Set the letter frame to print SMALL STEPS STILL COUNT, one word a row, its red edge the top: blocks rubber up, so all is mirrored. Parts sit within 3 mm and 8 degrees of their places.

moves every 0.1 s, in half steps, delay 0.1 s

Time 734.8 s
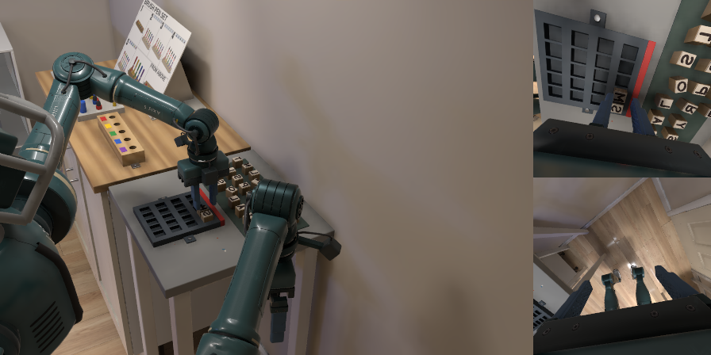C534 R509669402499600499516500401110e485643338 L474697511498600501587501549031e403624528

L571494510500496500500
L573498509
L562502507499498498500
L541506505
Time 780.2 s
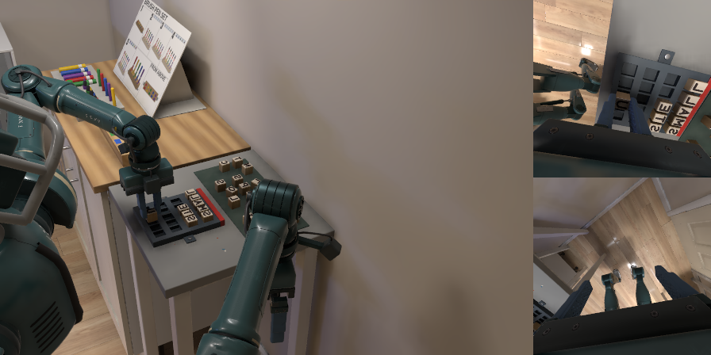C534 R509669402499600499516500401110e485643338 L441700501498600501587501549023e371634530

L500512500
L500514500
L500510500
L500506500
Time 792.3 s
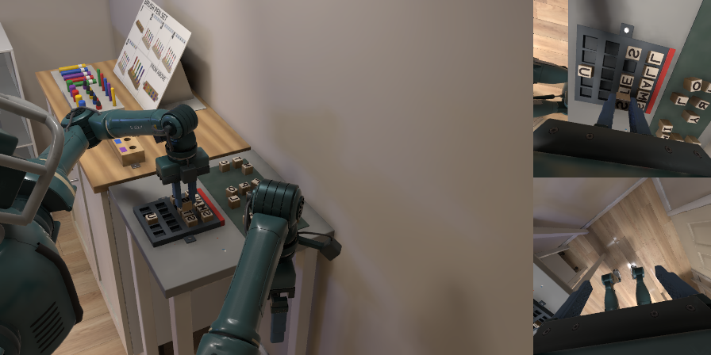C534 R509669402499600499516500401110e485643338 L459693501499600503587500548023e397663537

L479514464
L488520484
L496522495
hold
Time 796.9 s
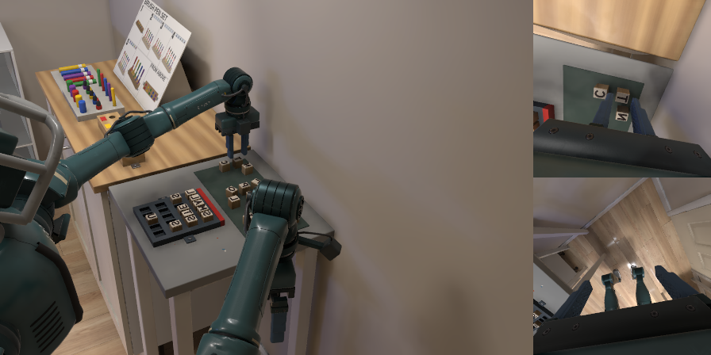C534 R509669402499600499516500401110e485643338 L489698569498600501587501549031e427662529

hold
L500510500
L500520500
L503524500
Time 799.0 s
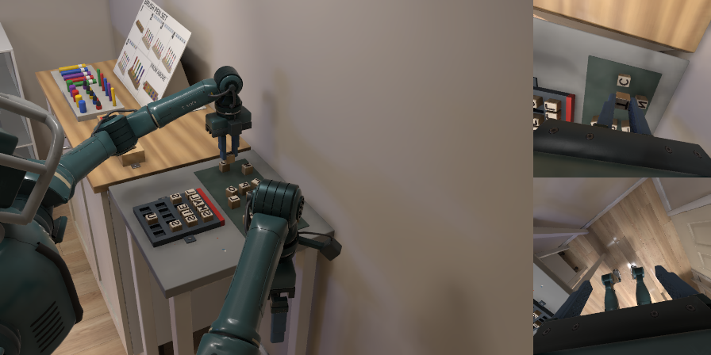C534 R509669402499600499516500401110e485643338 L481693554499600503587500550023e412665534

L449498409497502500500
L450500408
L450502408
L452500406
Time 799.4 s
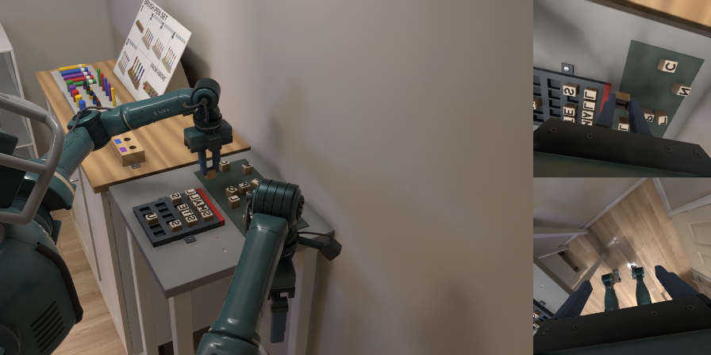C534 R509669402499600499516500401110e485643338 L470693534499600502587500549023e397663537

L453500408
L452500406
L454500410
L454500412
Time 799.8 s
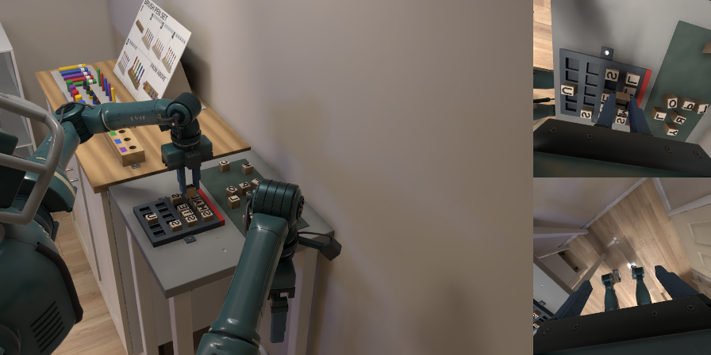C534 R509669402499600499516500401110e485643338 L461693516499600502587500549023e391660537

L460504425
L471510447
L485516469
L493522487498500501500
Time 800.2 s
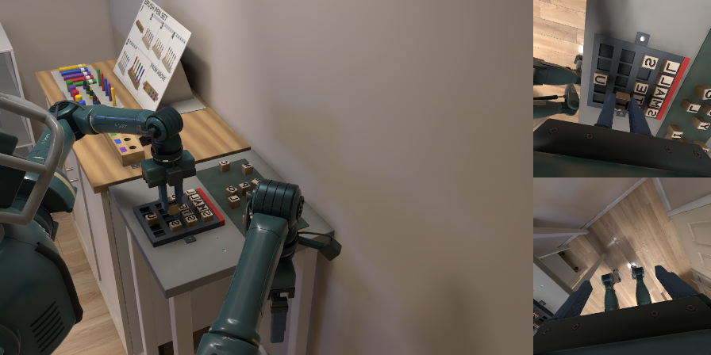C534 R509669402499600499516500401110e485643338 L453695501499600502587500549023e387658537

L498520497
L500510500
hold
hold
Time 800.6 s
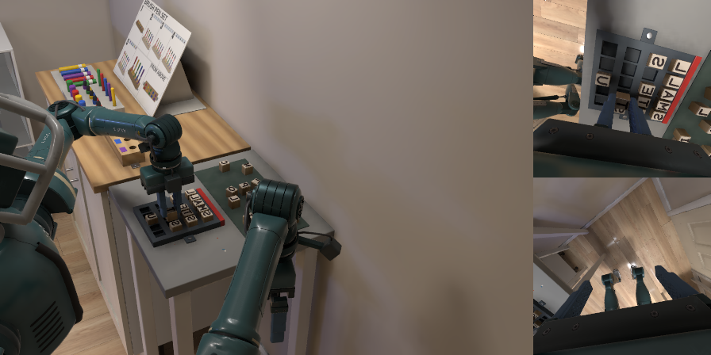C534 R509669402499600499516500401110e485643338 L453697501499600501587501549023e387658537

L500508500
L498516501
L498516501
L500514500
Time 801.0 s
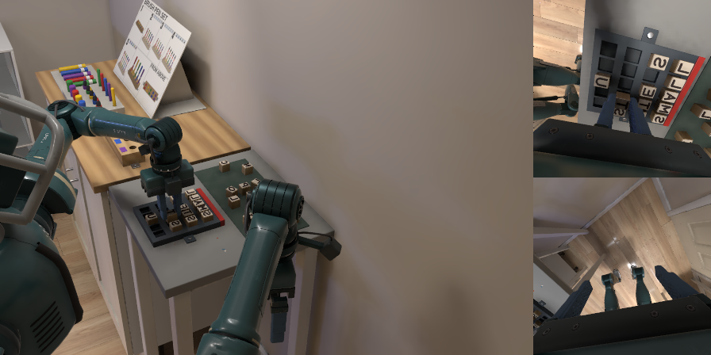C534 R509669402499600499516500401110e485643338 L453700501499600501587501549023e386658537

L500514500
L500514500
L500514500
L500508500
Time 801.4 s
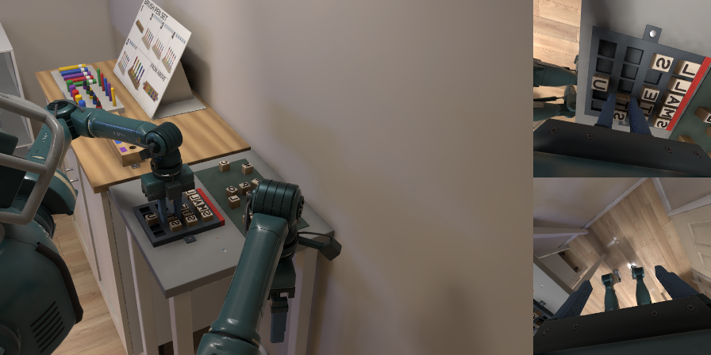C534 R509669402499600499516500401110e485643338 L453703501499600501587501549023e385657537

hold
hold
L500502500500500500515
L500502500500500500508
hold
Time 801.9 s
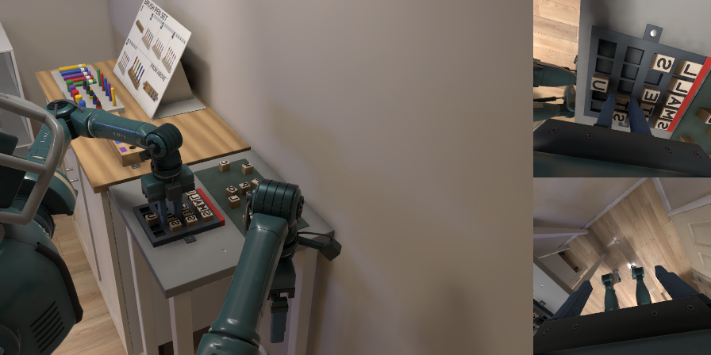C534 R509669402499600499516500401110e485643338 L453703501499600501587501549031e385657537

hold
L500492500
L500478500
L510472500
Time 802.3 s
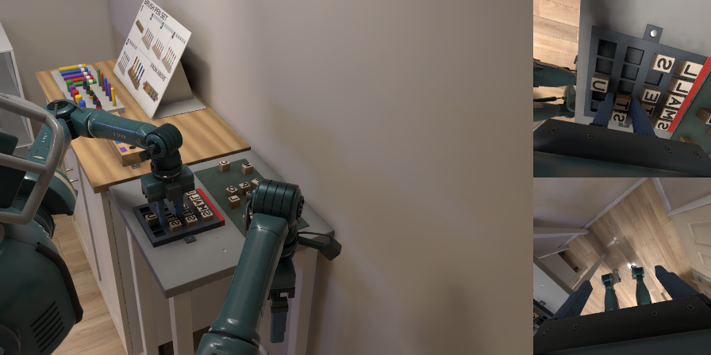C534 R509669402499600499516500401110e485643338 L453703501499600501587501549031e385657537

L530474503
L554482506500496500500
L575488508500494500500
L586492509500494500500e591538489
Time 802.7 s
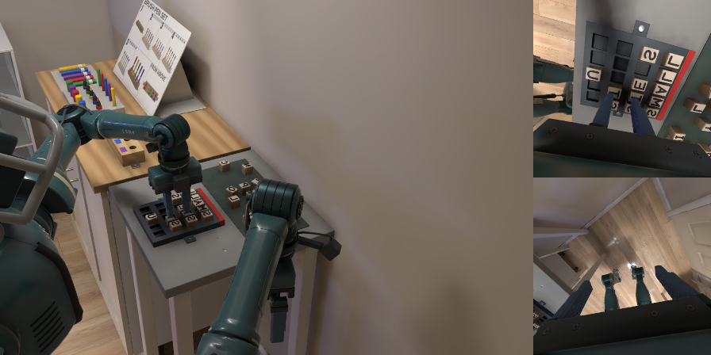C534 R509669402499600499516499401110e485643338 L461697502499600501586501551031e399665537

L587498508500494500500e589520483
L588502505e580502481
L586502507502496499500e569486482
L585502508502494499500e565482480
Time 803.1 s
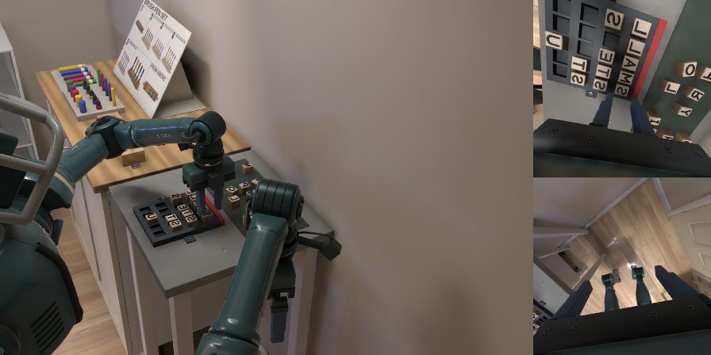C534 R509669402499600499516499401110e485643338 L481696504498600501584501554031e416666533

L582502505502494499500e562482477
L570504504502494499500e549484479
L550506504
L528508504
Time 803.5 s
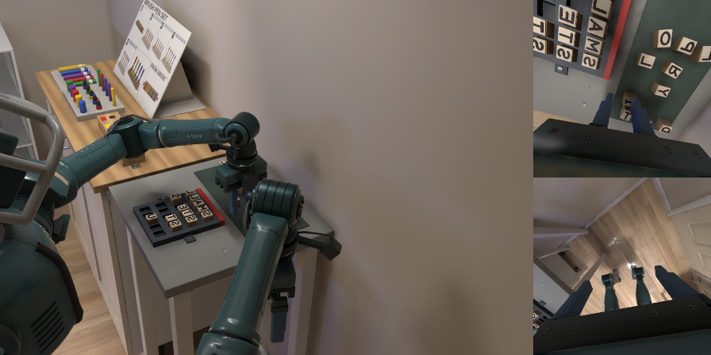C534 R509669402499600499516500401110e485643338 L497697505497600501582501558031e428663528

L511510502
L501508502
hold
hold
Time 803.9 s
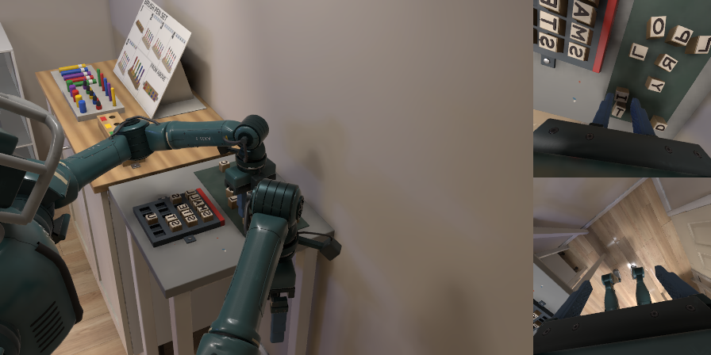C534 R509669402499600499516500401110e485643338 L499699505498600501582501558031e429664528

hold
L499512498
L497522500500498500500
L498524501
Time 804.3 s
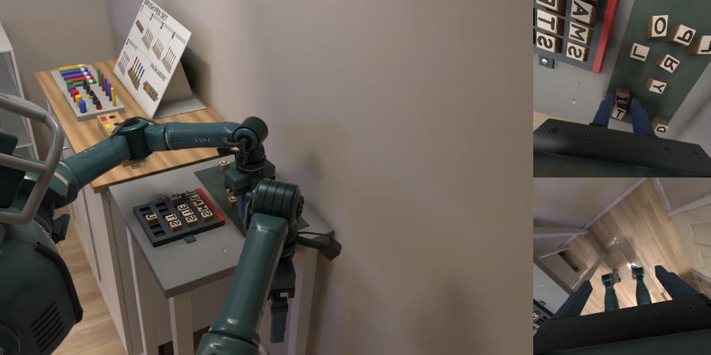C534 R509669402499600499516500401110e485643338 L499701505498600501581501558031e428665528

L501520502
L500514500
hold
hold
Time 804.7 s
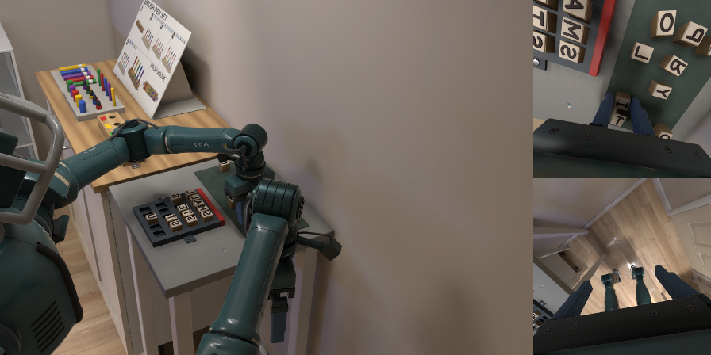C534 R509669402499600499516500401110e485643338 L499704505498600502581501558031e427666528

hold
L500500500500500500483
hold
hold
hold
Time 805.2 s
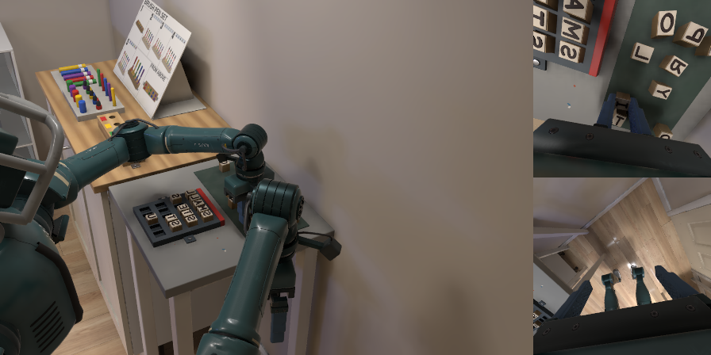C534 R509669402499600499516500401110e485643338 L499704505498600502581501558023e427666528

L500488500
L500468500
L490454500
L470456502500502500500
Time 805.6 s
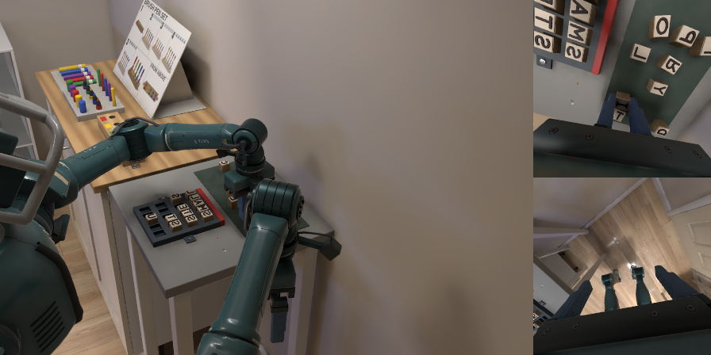C534 R509669402499600499516500401110e485643338 L498698505498600502581501558023e428664528

L445466503500504500500
L424478504500504500500
L410492501498506501500
L407500501498506501500
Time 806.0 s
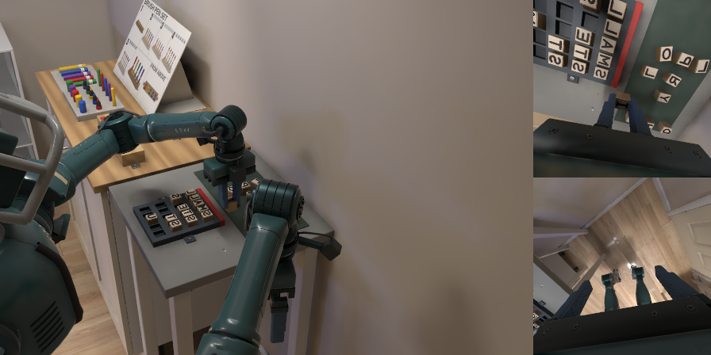C534 R509669402499600499516500401110e485643338 L482693506499600502583500555023e415662534

L407504501498506501500
L407502501498506501500
L408500502500506503500
L411500503500506503500
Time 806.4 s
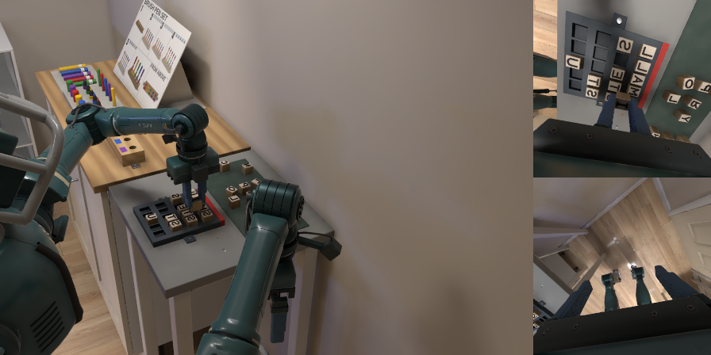C534 R509669402499600499516500401110e485643338 L465693506499600502585500552023e400660537

L427504501
L450510502500502500500
L473516500
L488522501498502501500
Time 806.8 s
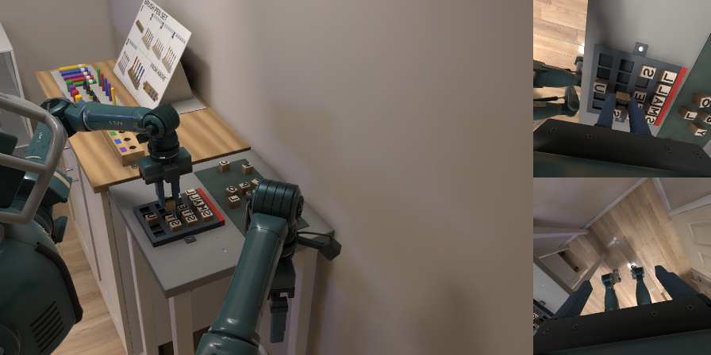C534 R509669402499600499516500401110e485643338 L450695506499600502587500550023e381656536

L498518501
L501508502
hold
hold
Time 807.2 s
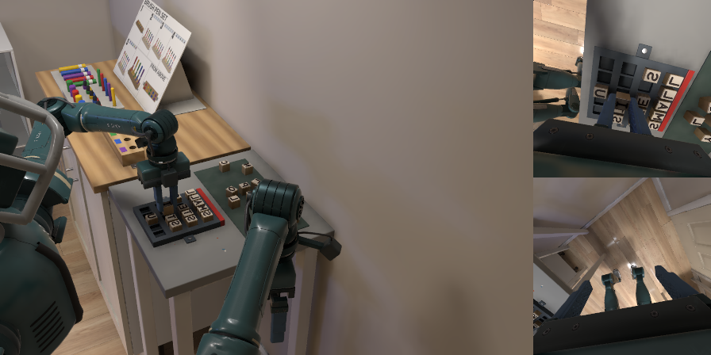C534 R509669402499600499516500401110e485643338 L450697506498600501587501549023e380656536

L500510500
L500518500
L500518500
L500514500
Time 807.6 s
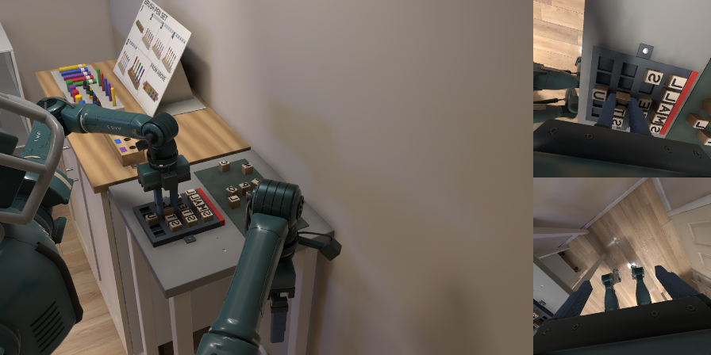C534 R509669402499600499516500401110e485643338 L450700506498600501587501549023e380656536

L498514501
L501514502
L501510502
L500506500
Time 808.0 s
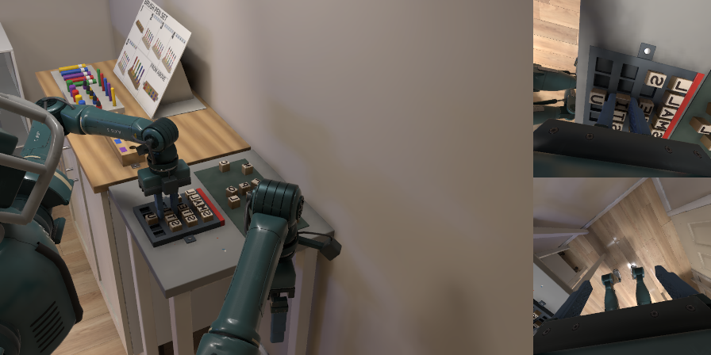C534 R509669402499600499516500401110e485643338 L450703506498600501587501549023e379656536

L500502500
hold
hold
L500502500500500500514
L500502500500500500508
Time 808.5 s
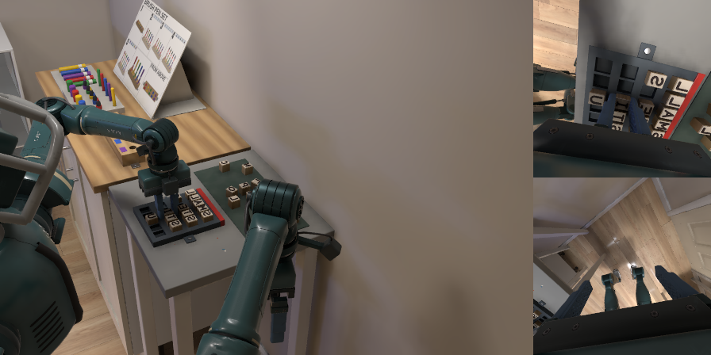C534 R509669402499600499516500401110e485643338 L450703507499600501587501549024e379656536

hold
hold
L500492500
L500478500
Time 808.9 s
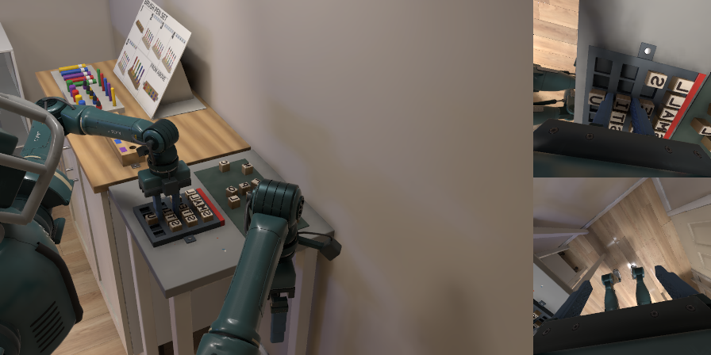C534 R509669402499600499516500401110e485643338 L450703507498600501587501549031e379656536

L512470506
L529472513500498500500
L554478523
L576486534500498500500
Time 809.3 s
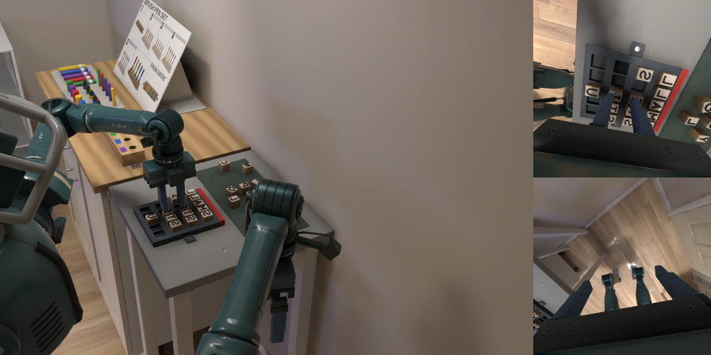C534 R509669402499600499516500401110e485643338 L456697510499600501587501550031e386658537

L589496537500496500500
L593502536e586516497
L593502534502496499500e585510491
L592500535502496499500
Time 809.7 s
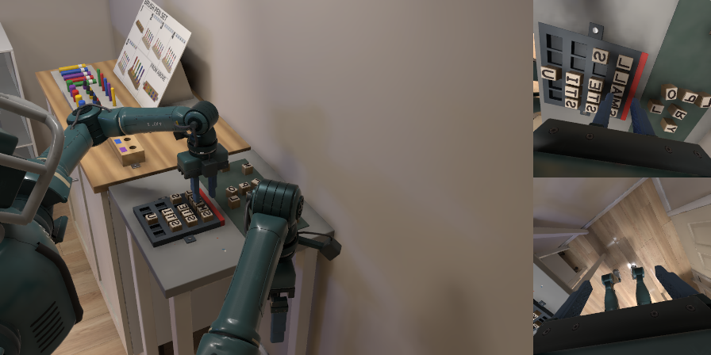C534 R509669402499600499516499401110e485643338 L476696517498600500585501552031e404661536

L577502531502496499500
L551506522
L527510513
L511510505
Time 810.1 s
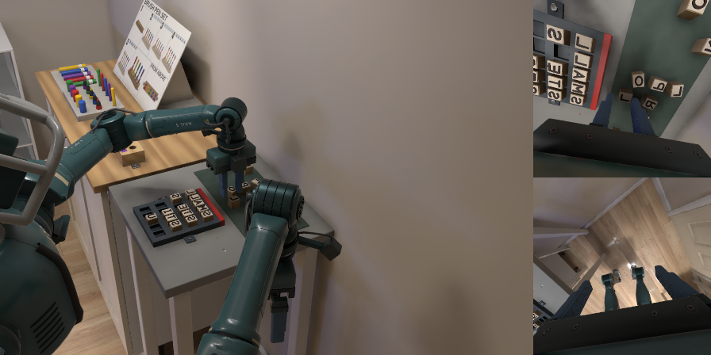C534 R509669402499600499516500401110e485643338 L488697522498600501584501554031e415663534

hold
hold
hold
L501512502
L501524502
